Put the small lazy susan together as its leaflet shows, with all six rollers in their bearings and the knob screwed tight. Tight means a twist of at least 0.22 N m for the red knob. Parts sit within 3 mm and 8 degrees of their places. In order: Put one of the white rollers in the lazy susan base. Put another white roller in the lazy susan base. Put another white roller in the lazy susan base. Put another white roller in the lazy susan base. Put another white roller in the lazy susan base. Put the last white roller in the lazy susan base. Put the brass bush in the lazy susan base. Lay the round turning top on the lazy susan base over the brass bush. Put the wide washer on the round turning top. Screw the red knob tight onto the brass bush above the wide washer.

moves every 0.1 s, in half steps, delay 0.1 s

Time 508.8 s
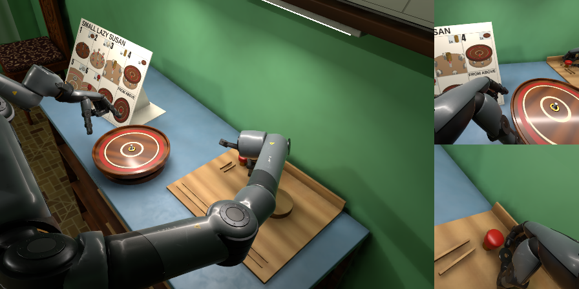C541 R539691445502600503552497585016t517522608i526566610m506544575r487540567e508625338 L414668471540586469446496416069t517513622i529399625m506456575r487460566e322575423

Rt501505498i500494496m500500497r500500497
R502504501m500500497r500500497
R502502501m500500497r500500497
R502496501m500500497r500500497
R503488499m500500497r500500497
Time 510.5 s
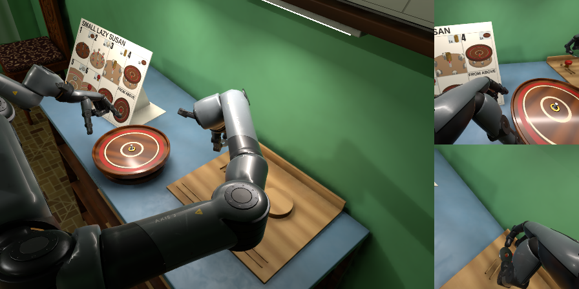C541 R508666446503600503553496585016t517524608i526567609m506545564r487542557e511610336 L414669471540586469446495416069t517513622i529399625m506456575r487460566e323575423

R391498508e477494540
R391500508e476498542
R391500508
R391500508
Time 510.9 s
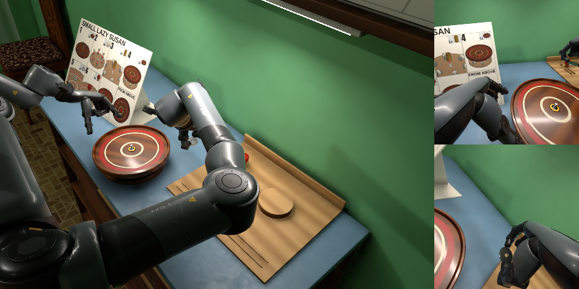C541 R484667448502600503554496584016t517524608i526567609m506545563r487542557e507609344 L414668471540586469446495416069t517513622i529399625m506456575r487460566e322575423

R394500507498502499500
R394500504
R394502504
R394506504
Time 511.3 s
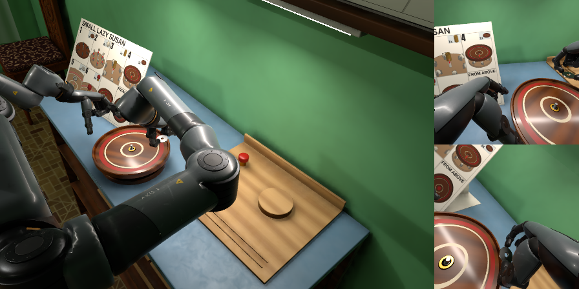C541 R461667449502600502555497584016t517524608i526567609m506545564r487542557e499608355 L414668471540586469446495416069t517513622i529399625m506456575r487460566e322575423

R408514504
R432524503
R461528502502500501500e478520517
R486526500
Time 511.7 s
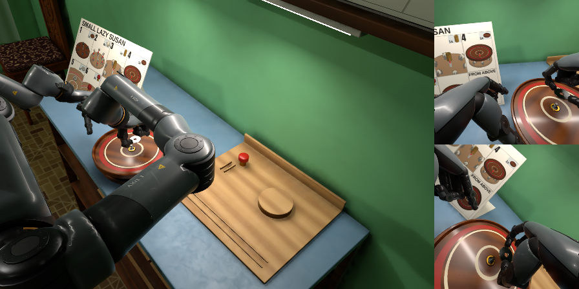C541 R441671451503600502555497584016t517524608i526567609m506545564r487542557e488610365 L414669471540586469446496416069t517513622i529399625m506456575r487460566e322575423

R500516500
R503506499
hold
hold
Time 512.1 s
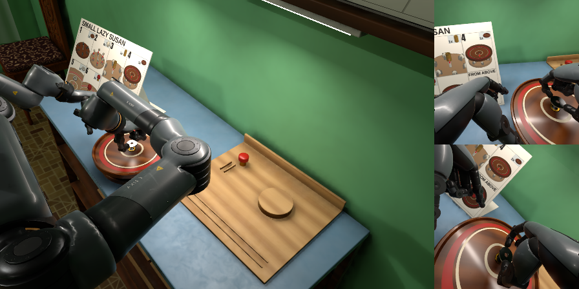C541 R440674451502600503555496583016t517524608i526567609m506545564r487542557e488611365 L414668471540586469446495416069t517513622i529399625m506456575r487460566e322575423

hold
hold
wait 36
R499502502496502510500
R499504502493502519500
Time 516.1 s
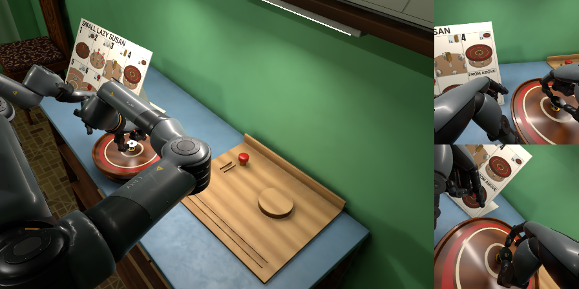C541 R440674451499600502555499583016t517524608i526567609m506545564r487542557e488612365 L414668471540586469446496416069t517513622i529399625m506456575r487460566e322575423

R499508502494500513500
R500512500
R498514499499500502500
R498514499
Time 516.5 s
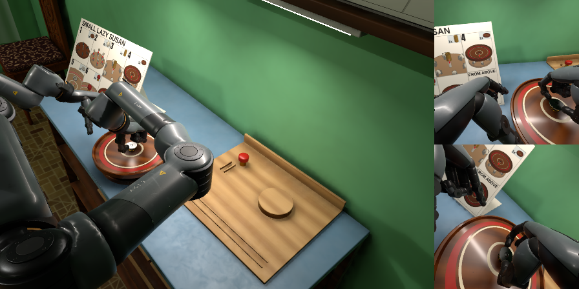C541 R439676451494600499555504583016t517524608i526567609m506545564r487542557e489614364 L414668471540586469446495416069t517513622i529399625m506456575r487460566e322575423

R500514500
R500512500
hold
R501502498
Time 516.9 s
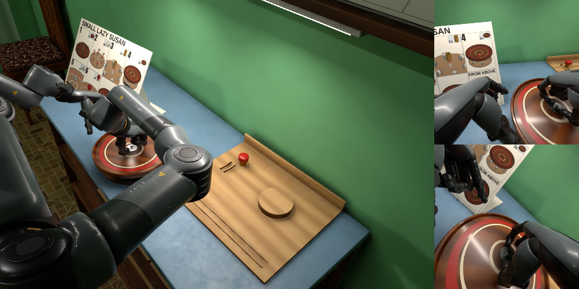C541 R439679451493600499555505583016t517524608i526567609m506545564r487542557e489615364 L414668471540586469446495416069t517513622i529399625m506456575r487460566e322575423

hold
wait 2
Rt502504498i499493498r500501500
hold
hold
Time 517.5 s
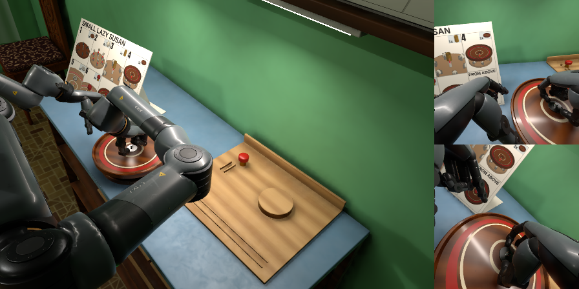C541 R439679451493600499555505583016t517524608i526567609m506545564r486542557e489615364 L414668471540586469446495416069t517513622i529399625m506456575r487460566e322575423

hold
hold
hold
hold
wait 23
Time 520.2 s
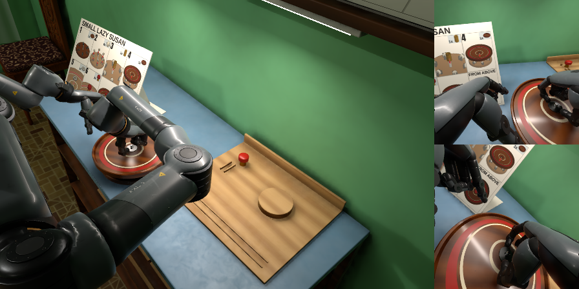C541 R439679451493600499555505583016t517524608i526567609m506545564r486543557e489615364 L414668471540586469446496416069t517513622i529399625m506456575r487460566e322575423

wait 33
Rt501502499i500497499
Rt499500500i500499500
Rt500499500i500501500
Rt500498500i500502500
Rt500497500i500503500
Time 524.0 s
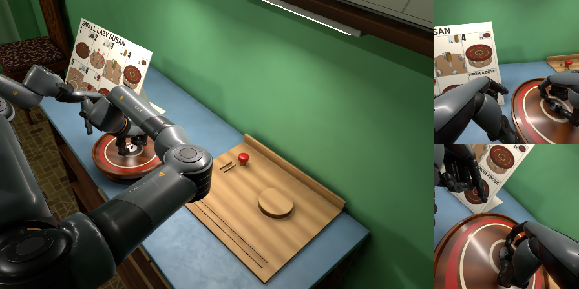C541 R439679451493600499555505583017t517523608i526568609m506545564r486543557e489615364 L414668471540586469446495416069t517513622i529399625m506456575r487460566e322575423

Rt500496500i500504500
Rt500494500i501508500m500499504r500498504
Rt500496500m500500506r500498506
Ri500504500m500500506r500498507
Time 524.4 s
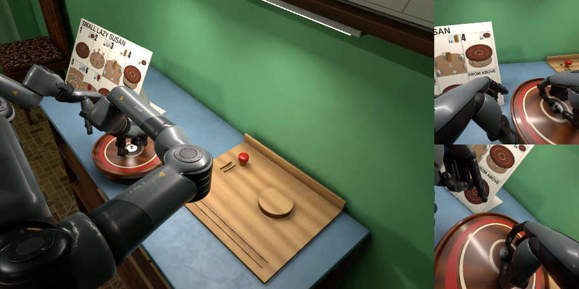C541 R439679451493600499555505583025t517518608i526574609m506544566r487542559e489616364 L414668471540586469446496416069t517513622i529399625m506456575r487460566e322575423

Rm500500506r500499505
R500490500m500499505r500499504
R500472500m500499504
R501468498
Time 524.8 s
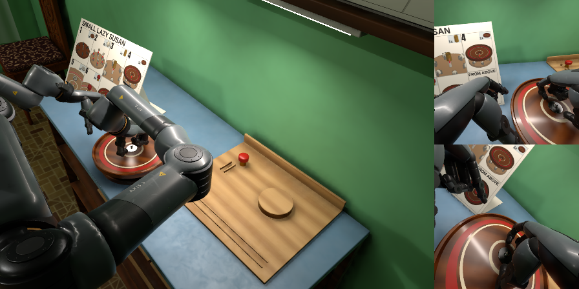C541 R439676451493600499555505583027t517517608i527576609m506544574r487540566e489614364 L414669471540586469446495416069t517513622i529399625m506456575r487460566e322575423

R499482497m500500501
hold
hold
hold
Rr500500501
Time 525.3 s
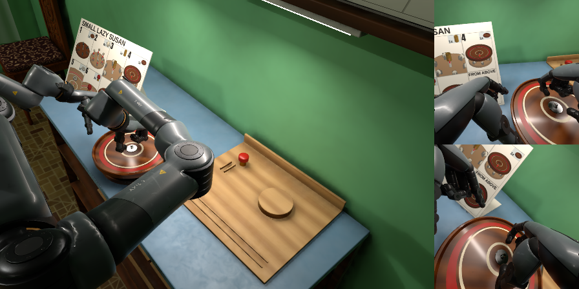C541 R439674450493600499555505583027t517517608i527576609m506544575r487540567e489613364 L414668471540586469446496416069t517513622i529399625m506456575r487460566e322575423

R500500500
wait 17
R500498500 L501498498
R500490500e500496500 L500490500e500490500
R500476500e500482500 L500478500e499476502
R500462500e500464500 L500464500e499464502
R501452498e500456500 L501452498e501454498
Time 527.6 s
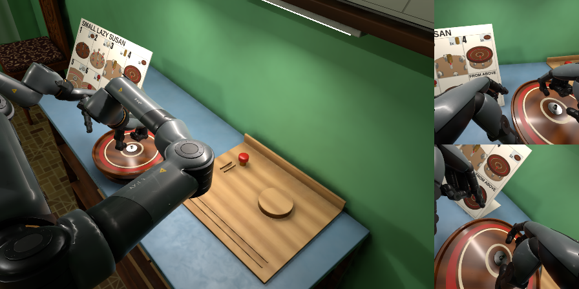C541 R439671451493600499555505583027t517517608i527576609m506544575r487540567e489611364 L414666471540586469446496416069t517513622i529399625m506456575r487460566e323572423

R501448498e501452498 L500446500e503448495
R501450498e500452500 L500448500e503450495
R500458500e500458500 L501458498e501458498
R500462500e500462500 L500462500e500462500
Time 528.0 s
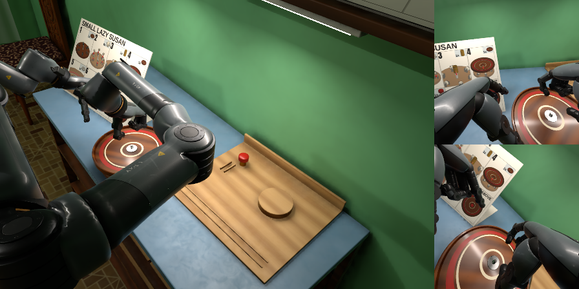C541 R439659450493600499555505583027t517517608i527576609m506544575r487540567e490599364 L414654471540586469446495416069t517513622i529399625m506456575r487460566e323560422

R498462499e500462500 L500462500e500462500
R498462499e500462500 L500460500e500462500
R500462500e500462500 L500462500e499462502
R500460500e500460500 L500460500e499460502
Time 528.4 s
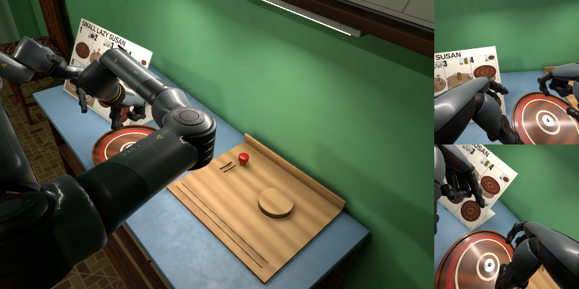C541 R439652450493600499555505583027t517517608i527576609m506544575r487540567e490593364 L414647471540586469446495416069t517513622i529399625m506456575r487460566e323553422

R500458500e500458500 L501458498e500458500
R500460500e500460500 L500460500e499460502
R500470500e500464500 L500470500e496470507
R500484500 L500484500e496484507
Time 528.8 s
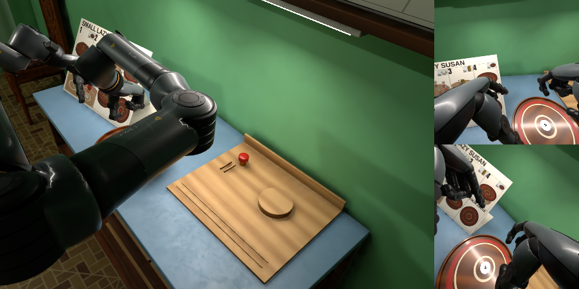C541 R439643451493600499555505583027t517517608i527576609m506544575r487540567e489584364 L414638471540586469446495416069t517513622i529399625m506456575r487460566e323545422

hold
hold
hold
hold
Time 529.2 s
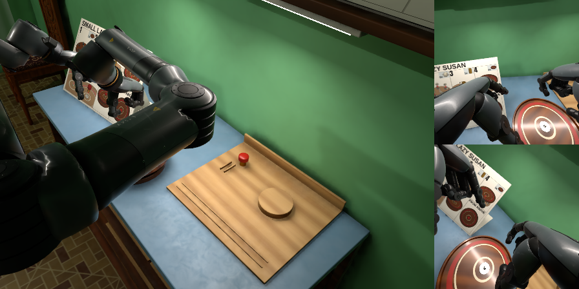C541 R439642451493600499555505583027t517517608i527576609m506544575r487540567e489581364 L414636472540586469446495416069t517513622i529399625m506456575r487460566e322543423

L499498497
hold
hold
hold
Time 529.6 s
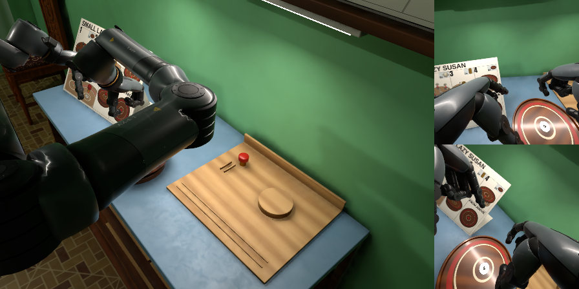C541 R439641451493600499555505583027t517517608i527576609m506544575r487540567e489581364 L414636471540586469446496416069t517513622i529399625m506456575r487460566e322543423

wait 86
Lm500500503
Li501495498m500497519
Lm500478540
Lm500453544
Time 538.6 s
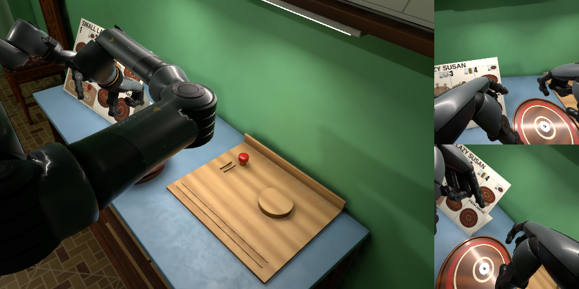C541 R439641451493600499555505583027t517517608i527576609m506544575r487540567e489581364 L414636471540586469446495416069t517513622i529399625m506456581r487460566e322543423

Lm500442528
Lm500460509
Lm500479500
hold
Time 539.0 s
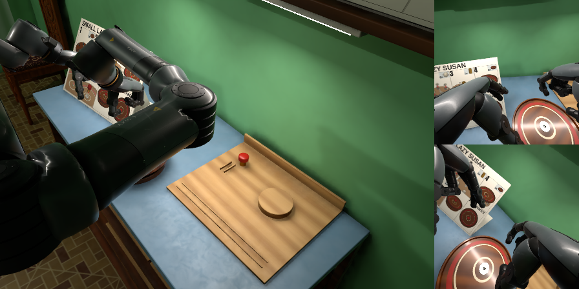C541 R439641451493600499555505583027t517517608i527576609m506544575r487540567e489581364 L414636471540586469446495416096t517513622i529398625m506400625r487460566e322543423

R502498497 L503500499t500498501i500500499m500502500
R514494485 L519504496t500493502i499505500m500510500
R528488470 L540508492502502501500t500489502i499509500m500511500
R547482454501500498500 L565514486504506505500t500487501i499507499m500511500
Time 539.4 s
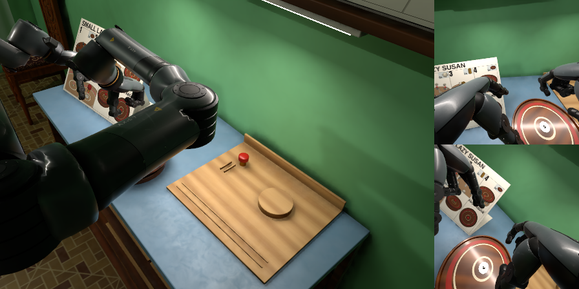C541 R440641449493600499555505583027t517517608i527576609m506544575r487540567e491581363 L416636471540586469446495416094t517511622i528403626m506398625r487460566e323543424

R565476441 L587520481506510509500t500490500m500511500
R572476434498500499500e562486430 L599524482508510510500i500505499m500512500
R573474432498500499500e559488424 L602526484510512511500t500494499i499509500m500510500
R570474433499500497500e554484421 L600528483511512509500t500490500i499509500m500505500
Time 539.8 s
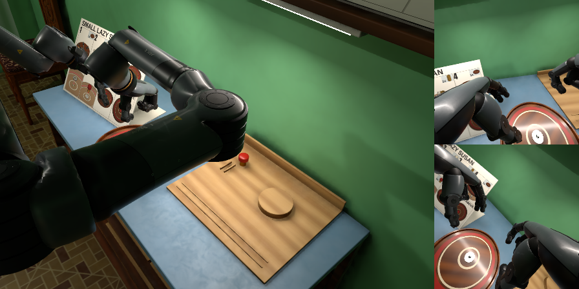C541 R453636438494600500555503583027t517517608i527576609m506544575r487540567e503577351 L433641468533590470441496420069t517497624i527411625m506413625r487460566e330548439

R568472432e546482418 L599526482511512509500t500495500i500503500m500503500
R568472432499500497500 L599524482511512509500t500497500i500502500
R570470433 L599526482511512509500t500497500
R569472435498500499500 L600526480511512509500i500502499m500502499
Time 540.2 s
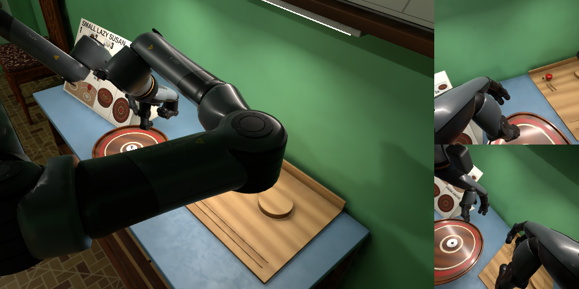C541 R468630423496600501556502583027t517517608i527576609m506544575r487540567e513574332 L454647464524594474433496425055t517490624i527418625m506419625r487460566e344562456

R570474437497500498500 L601526478512512507500t500499500m500501500
R572474437498500496500 L601526478512512507500t500498500i500501500m500501500
R572472434 L600526480512512507500t500499500i500499500m500499500
R568472432 L600524480512512507500
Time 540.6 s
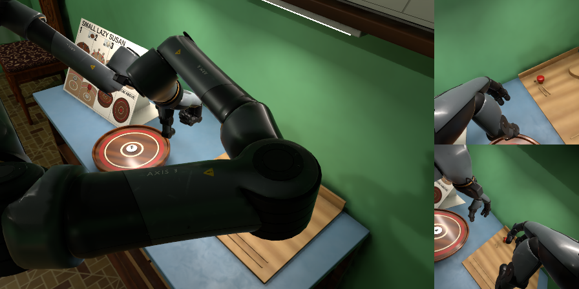C541 R483624409498600500556501583027t517517608i527576609m506544575r487540567e517569311 L476653460515597479427497432051t517488624i527420624m506420625r487460566e365575466

R570472430499500497500 L603524479512512507500
R568472432 L602524481513512506500
R565472437 L602526481513512506500
R556476448 L599526482513512506500
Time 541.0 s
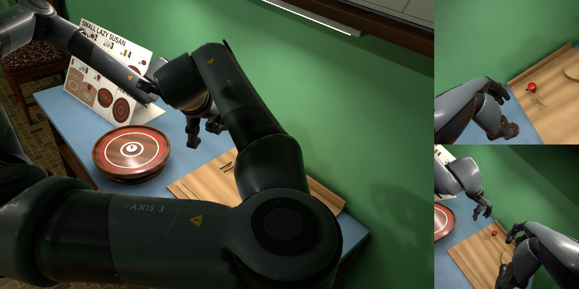C541 R498618394500600500556500583027t517517608i527576609m506544575r487540567e514565289 L497659455508599486421498439051t517487624i527419624m506419624r487460566e388585467

R543482458500500500500 L599524482511512505500
R525490475 L596530482511512505500
L588536484512512503500
L563544490512510503500
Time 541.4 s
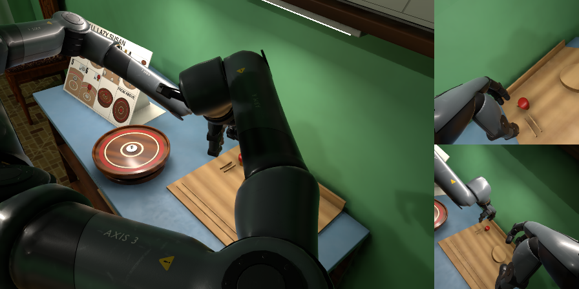C541 R508614385500600500556500583027t517517608i527576609m506544575r487540567e509562276 L519665451502600494416498446051t517487624i527419624m506419624r487460566e411591459

L535546496509506501500
L513538501e519518481
R497498501 L500524504503500499500e507508493
L498512503e499504497
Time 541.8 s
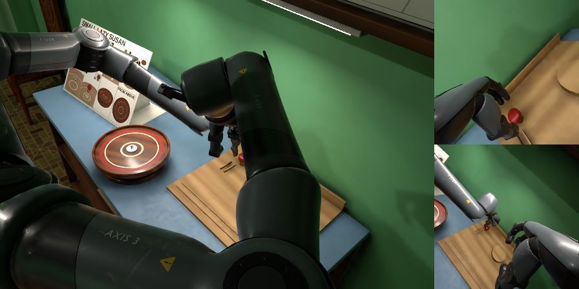C541 R508615385500600500556500583027t517517608i527576609m506544575r487540567e509562276 L528674449499600499413499450051t517487624i527419624m506419624r487460566e421596451

L499504502e500500500
hold
hold
L499504502
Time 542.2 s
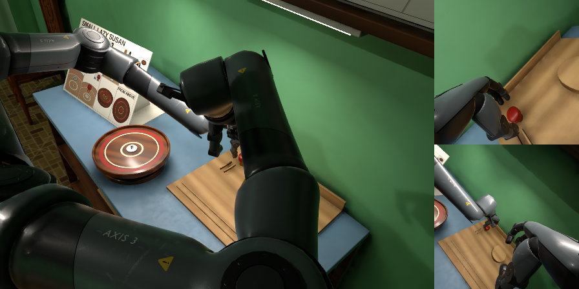C541 R508614385500600500556500583027t517517608i527576609m506544575r487540567e509562276 L528676449499600500413499450051t517487624i527419624m506419624r487460566e421596451

L499510502
L500518500
L500522500
L498524499
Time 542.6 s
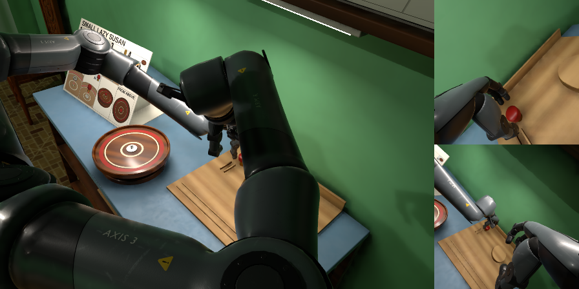C541 R508614385500600500556500583027t517517608i527576609m506544575r487540567e509562276 L528678450499600500413499450051t517487624i527419624m506419624r487460566e422598450

L498520499
L499512497
L500504500
hold
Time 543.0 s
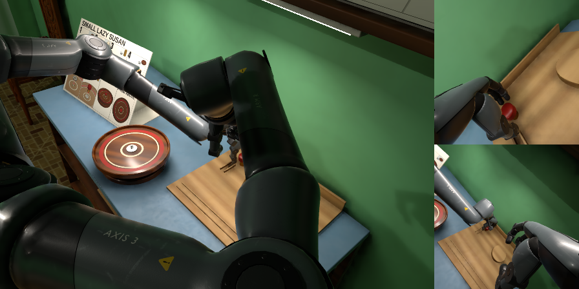C541 R508614385500600500556500583027t517517608i527576609m506544575r487540567e509562276 L528682449499600500413499450051t517487624i527419624m506419624r487460566e422600449

hold
Lt500497500i500503500m500503500
Lt500495500i500505500m500505500
hold
Lt500495500i500505500m500505500
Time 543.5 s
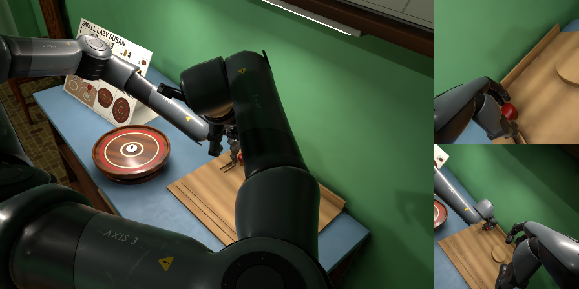C541 R508614385500600500556500583027t517517608i527576609m506544575r487540567e509562276 L528682449499600500413499450045t517484624i526423625m506423624r487460566e422600449

Lt500496500i500505500m500505500
Lt500496500i500505500m500505500
Lt500496500i500504500m500505500
Lt500495500i500504500m500505500
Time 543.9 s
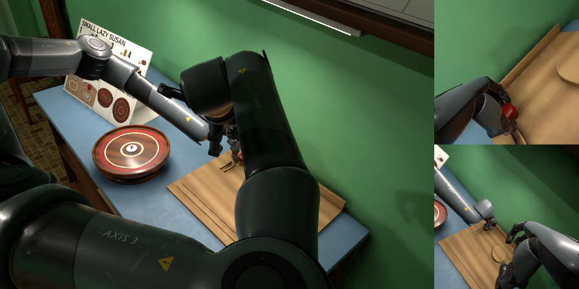C541 R508614385500600500556500583027t517517608i527576609m506544575r487540567e509562276 L528682449499600500413499450034t517479624i526429624m506429624r487460566e422600449

Lt500495500i500504500m500505500
Lt500495500i500504500m500505500
Lt500497499i500501500m500501500
L500494500t500491497i500503499m500503498r500500498
L500486500t501485496i500506498m500506497r500500497
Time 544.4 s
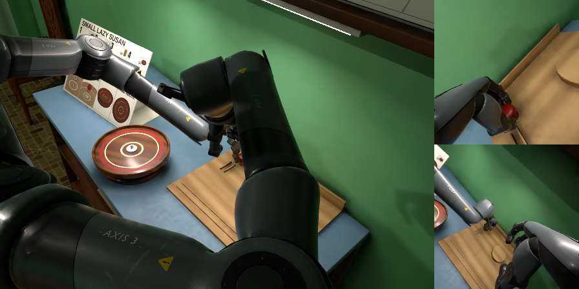C541 R508614385500600500556500583027t517517608i527576609m506544575r487540567e509562276 L528682449499600500413500450028t517476624i525432625m506433625r487460566e422600449

L500470500t501484496i499507498m500507497
L498452499i499508498r500500497
L489426498500496500500m500508498r500500497
L473414497500494500500e472450534
